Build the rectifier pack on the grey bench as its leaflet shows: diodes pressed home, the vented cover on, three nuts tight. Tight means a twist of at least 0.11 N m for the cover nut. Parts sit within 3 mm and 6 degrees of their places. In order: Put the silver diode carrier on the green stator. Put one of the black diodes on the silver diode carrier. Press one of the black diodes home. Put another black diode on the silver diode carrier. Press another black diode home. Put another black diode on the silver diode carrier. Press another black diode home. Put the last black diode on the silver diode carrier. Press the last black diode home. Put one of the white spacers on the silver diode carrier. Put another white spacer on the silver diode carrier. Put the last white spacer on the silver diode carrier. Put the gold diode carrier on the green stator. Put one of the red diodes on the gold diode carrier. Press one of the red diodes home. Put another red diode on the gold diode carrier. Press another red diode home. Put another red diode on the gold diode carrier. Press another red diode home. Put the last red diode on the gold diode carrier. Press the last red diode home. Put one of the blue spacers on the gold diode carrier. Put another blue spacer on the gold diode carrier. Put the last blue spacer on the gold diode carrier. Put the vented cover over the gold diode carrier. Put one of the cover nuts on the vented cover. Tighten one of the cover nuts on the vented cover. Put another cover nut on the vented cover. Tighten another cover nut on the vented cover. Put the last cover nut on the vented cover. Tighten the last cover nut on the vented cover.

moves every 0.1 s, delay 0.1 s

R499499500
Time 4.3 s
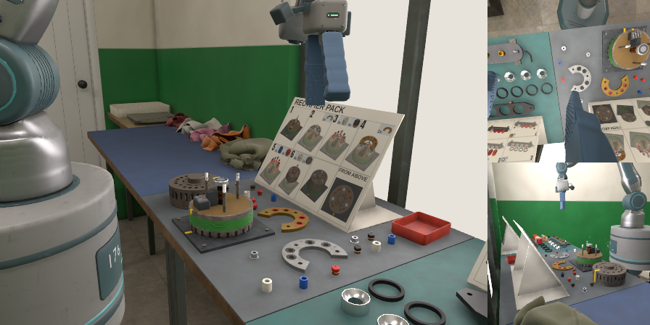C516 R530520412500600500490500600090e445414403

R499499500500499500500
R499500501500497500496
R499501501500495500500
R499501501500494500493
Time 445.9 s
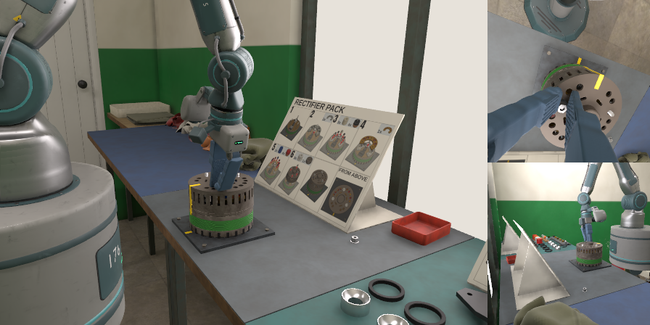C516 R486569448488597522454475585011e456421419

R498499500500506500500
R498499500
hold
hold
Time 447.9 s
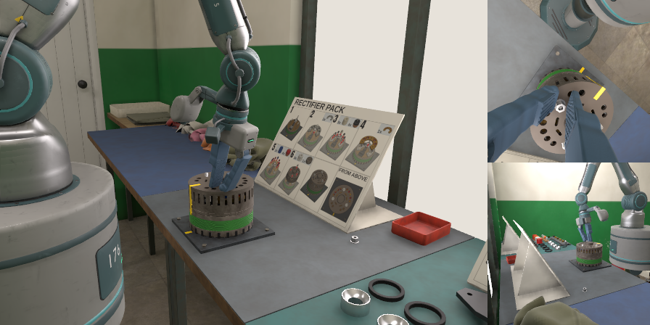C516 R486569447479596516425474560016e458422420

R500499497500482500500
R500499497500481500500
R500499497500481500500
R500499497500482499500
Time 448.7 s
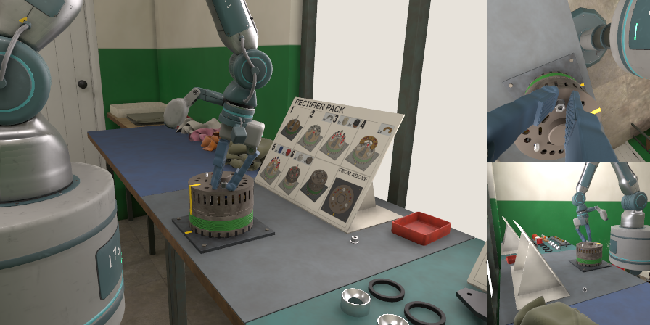C516 R487569445474597504404474512016e460424423

R500499498500481500500
R501499498500482500500
R501499498500482500500
R501499498500482500500
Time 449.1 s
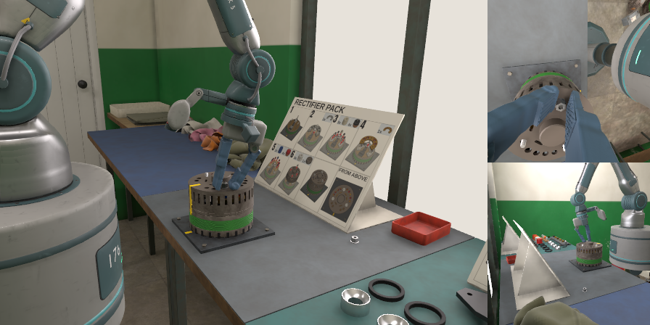C516 R488569445474597497405474485016e461425425

R501499498499482499500
R501499498500481499500
R501499498500481500500
R501499498500482500500
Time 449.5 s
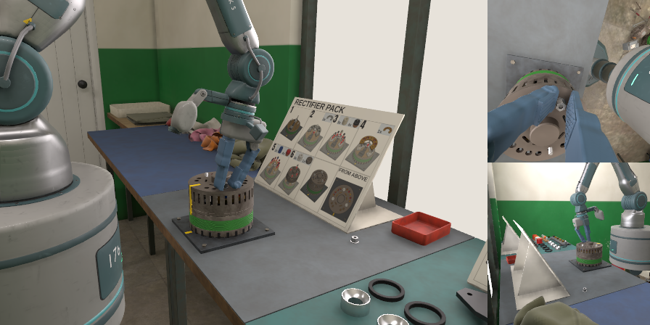C516 R488569445476597490413474459016e460425427

R501499499500482500500
R501499499500482500500
R502499499500482499500
R502499499500482499500
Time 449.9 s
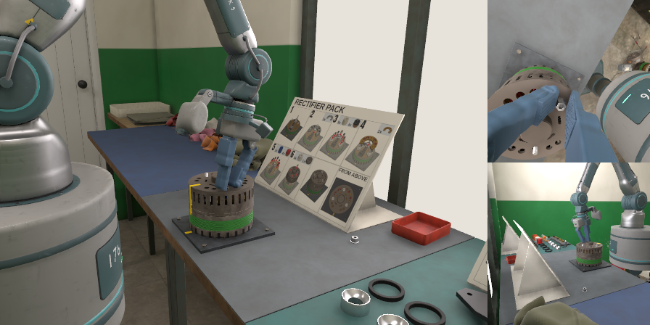C516 R489569444480597484427474437016e460426429

R501498499500485500500
R500498499500489500500
R500499498500494500500
hold
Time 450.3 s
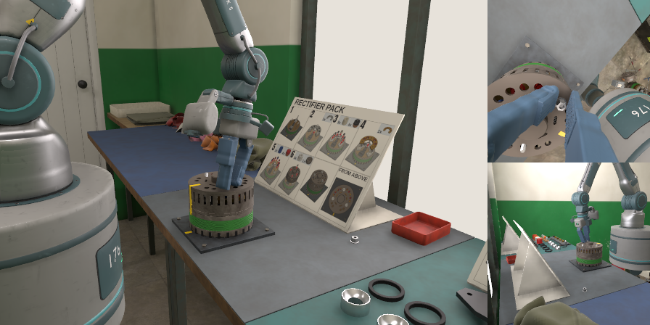C516 R490569444484597480441474423016e458425431

R499499499
hold
hold
R500499500500500499500
R500500501500500499493
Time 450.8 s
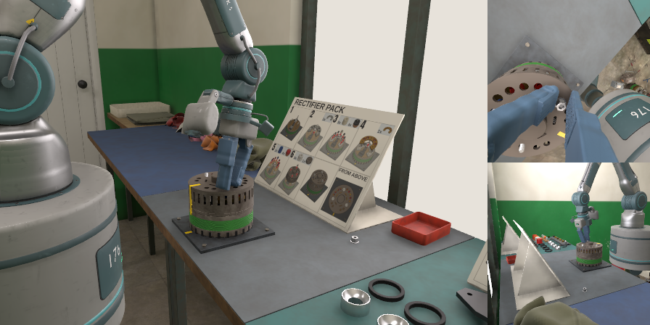C516 R490569444484597480441474423016e458426431

R500500500
hold
hold
R500499499500500500496
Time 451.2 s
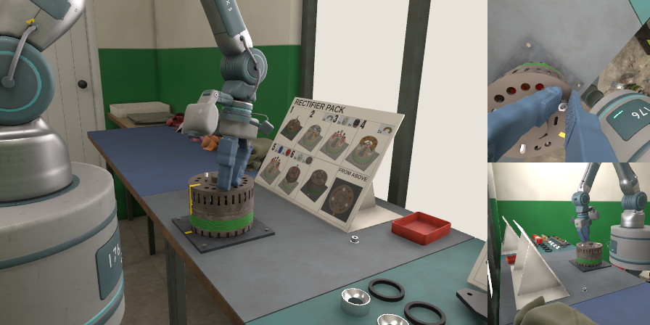C516 R490569445484597480441474423012e458426431

hold
hold
hold
hold
R500499499500504499500
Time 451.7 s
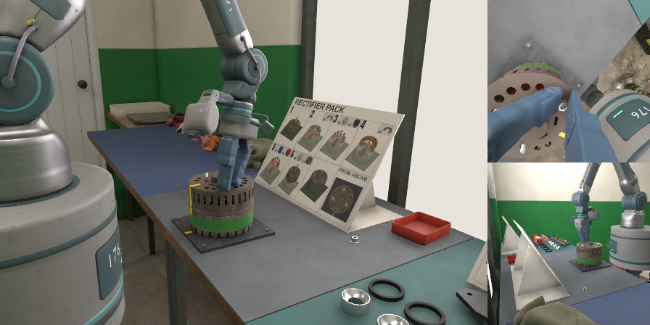C516 R490569445484597479441474423011e459426431

R499499499500509499500
R498499499500513500500
R498499499500517500500
R497499499500519499500
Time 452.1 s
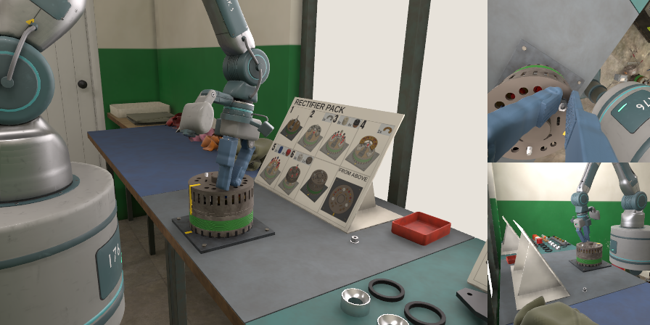C516 R490569445481596481431474433011e459426431

R497499499501519499500
R497499499501519500500
R497499499500519500500
R497499499500519500500
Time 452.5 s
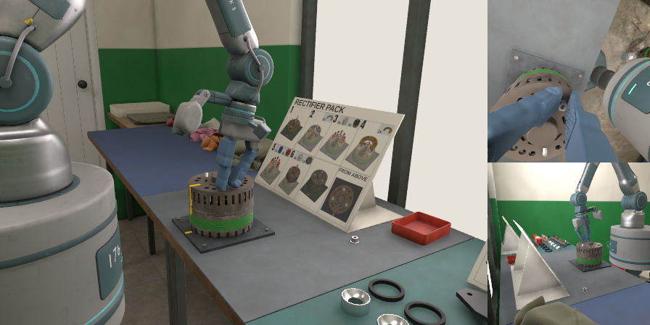C516 R489569445477597488415474455011e460426428

R497499500500518500500
R497499500500518500500
R497499500500519500500
R497500500500519500500
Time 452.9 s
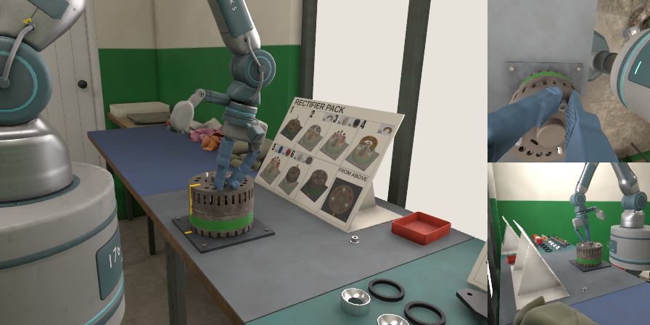C516 R488569445475597495406474480011e461425426

R497500500500518500500
R497500500500518500500
R497499500500518500500
R497500500500519500500
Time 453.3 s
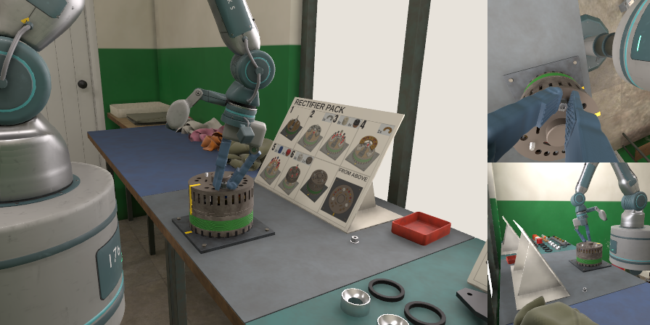C516 R488569446474597502404474506011e461425424

R497500500500519500500
R497500501500518500500
R497500501499518500500
R497500501499518500500
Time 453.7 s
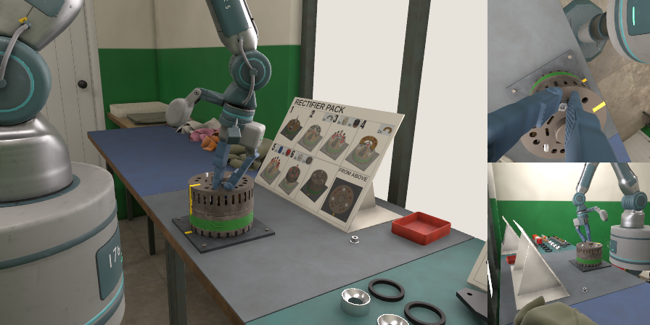C516 R487569446476597509409474532011e460424422

R497500501500518500500
R497500501500518500500
R497500501500519500500
R497500501500519500500
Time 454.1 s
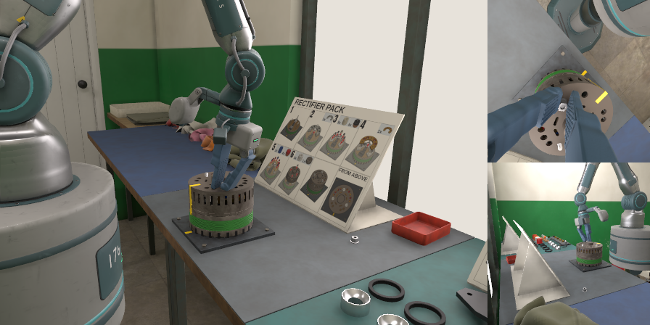C516 R487569447479597515421475556011e459423421

R497500501500518500500
R497500501500518500500
R497500502500518500500
R497500502500518501500
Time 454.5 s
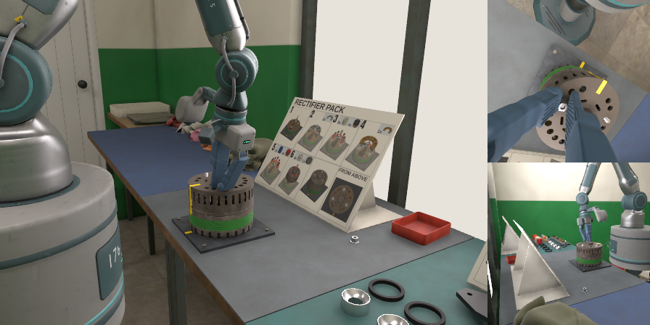C516 R487569448485597520440475576011e458422419

R497500502500518501500
R497500502500515500500
R497500501500511500500
R497500501500506501500
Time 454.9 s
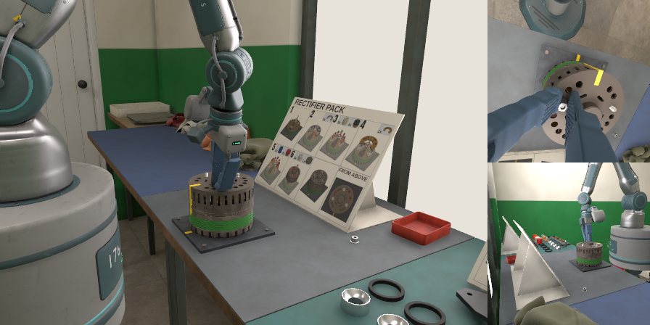C516 R487569449490597524460474588011e456421419

hold
hold
hold
R497499500500499501514
R497499500500499501505
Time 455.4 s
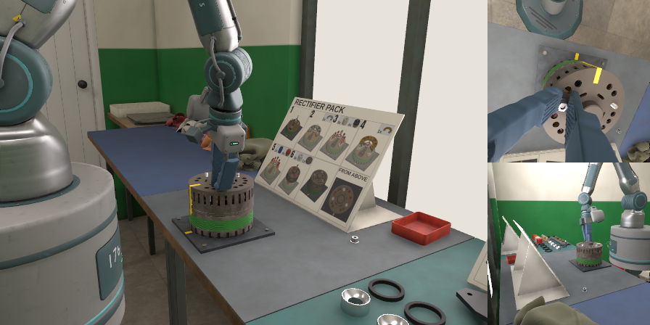C516 R487569449490597524463474589011e456421418

hold
hold
hold
hold
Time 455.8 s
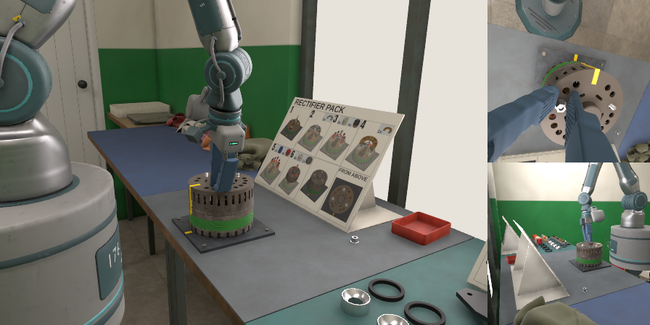C516 R487569449489597524463474589016e456421419

R499499500
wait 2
R498499499500496499500
R498499499500491499500
R498498498500486500500
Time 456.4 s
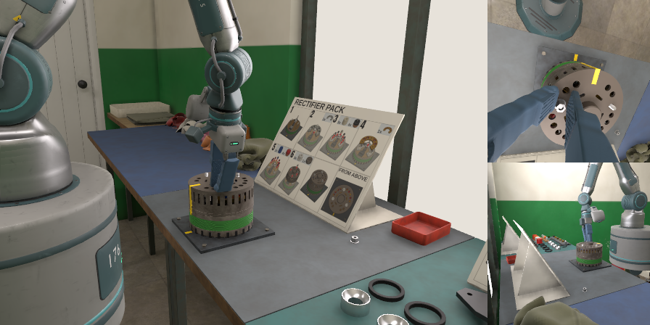C516 R486570449489597524461474588016e456421419

R499499497500483500500
R499499497500482500500
R499499497500481500500
R499498497500481500500
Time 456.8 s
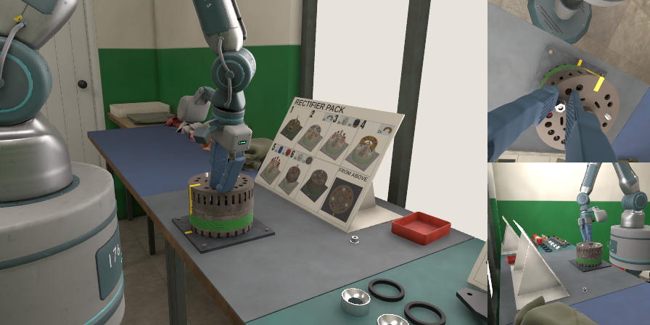C516 R486570448484597521441474577016e458422419

R499498497500482500500
R499499496499482500500
R499499497499481500500
R500499497500481500500
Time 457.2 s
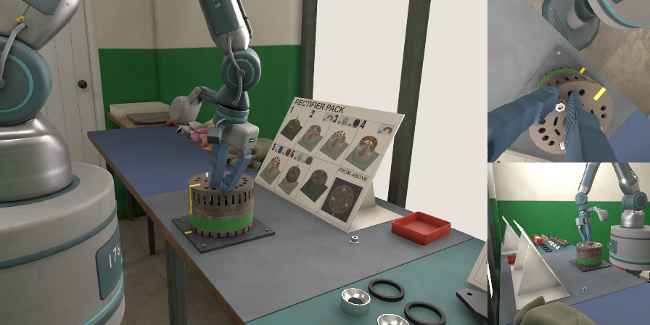C516 R486569447479597515422474558016e459423420

R499499497500482501500
R500499497500482500500
R500499498500482500500
R500499497500482500500
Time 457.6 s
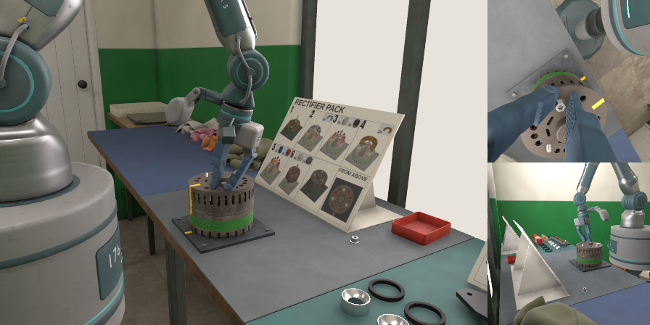C516 R486569446476597509410474534016e460424422

R500499497500482500500
R500499497500481500500
R500499497500481500500
R500499498500482500500
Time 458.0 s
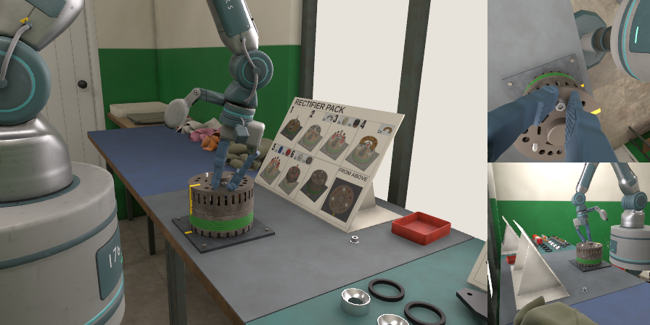C516 R487569446474597502404474508016e461425424

R501499498500482500500
R501499497500481500500
R501499497500481500500
R501499498500482500500
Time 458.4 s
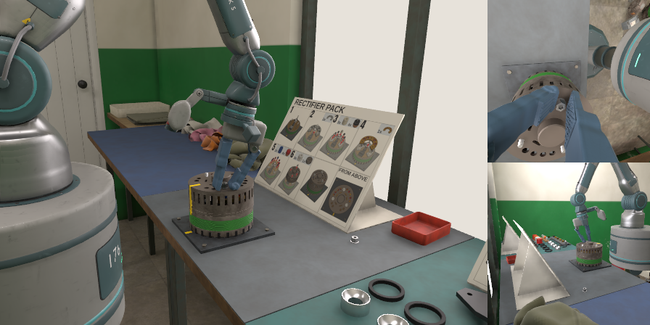C516 R488569445474596495405474481016e461425426

R501499499500482499500
R502499498500482499500
R501499498499482500500
R501499499499482500500
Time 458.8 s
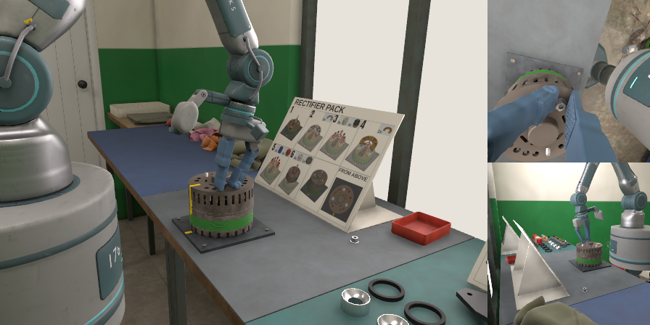C516 R488569444477597488414474456016e460426428

R502499499500481500500
R502499498500481500500
R501499498500482500500
R500499499500485499500
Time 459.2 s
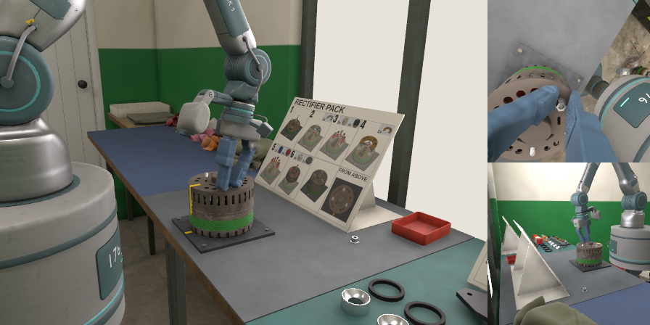C516 R489569444481596482430473434016e459426430

R500499499500489499500
hold
R500499499500498500500
hold
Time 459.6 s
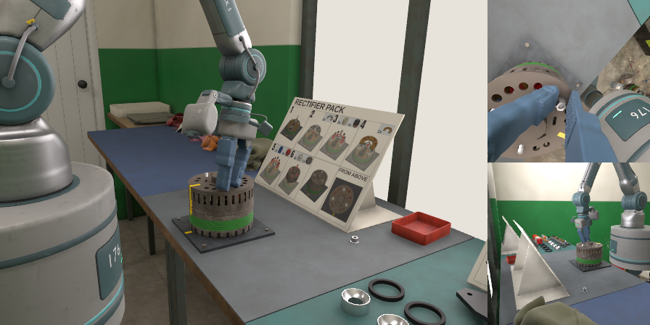C516 R490569444485596479442474423016e458426431

hold
R500499499501501500500
R501499500501501500493
hold
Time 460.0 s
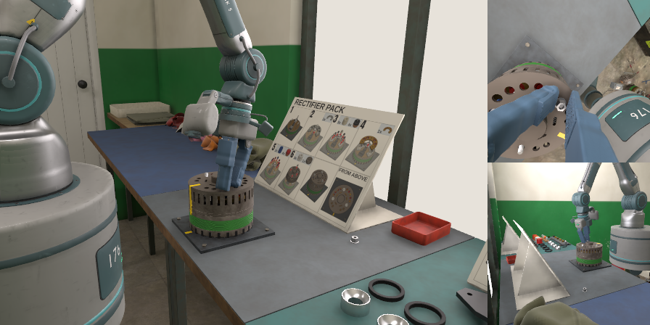C516 R490570444484597479442474423016e459426431

hold
R499499500500500500496
hold
hold
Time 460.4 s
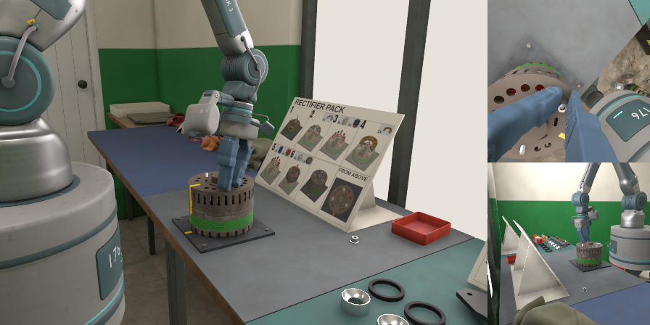C516 R490570444484597479442474423012e459426431

hold
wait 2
R498499499501503500500
R498499499501507500500
R498499499500511500500
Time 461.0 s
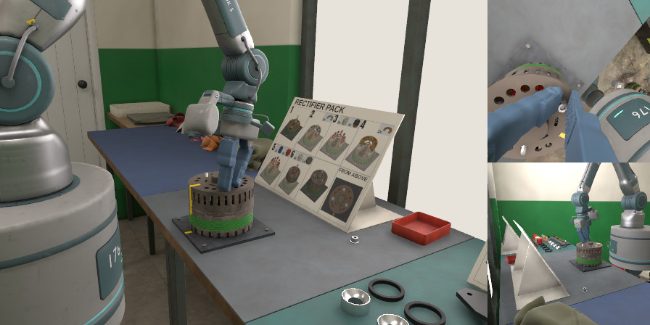C516 R490570445483597480439474425011e459426431

R497499499500513500500
R497499499500515500500
R497499499500515500500
R497499499500515500500
